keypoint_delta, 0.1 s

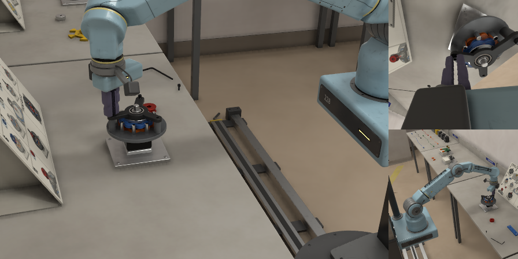R -158 627 1179, 0 100 0, 66 0 75, 7. Base. Camera 743, 1 49 87, 100 -2 0

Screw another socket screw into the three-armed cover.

R500500500502500506496500493
